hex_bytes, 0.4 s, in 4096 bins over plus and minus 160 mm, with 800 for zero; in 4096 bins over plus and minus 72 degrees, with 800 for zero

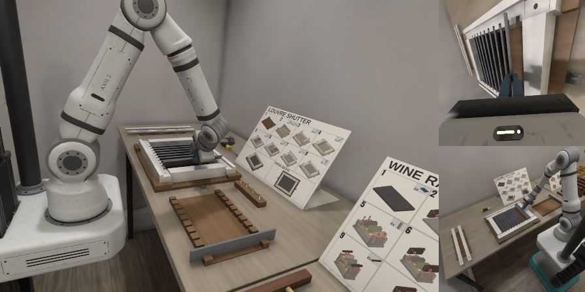R -55 364 910, -28 71 65, 31 71 -63, 5. Base. Camera 445, 3 32 95, 100 -9 0

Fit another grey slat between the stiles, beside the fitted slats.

809817833800800800FFF800800800
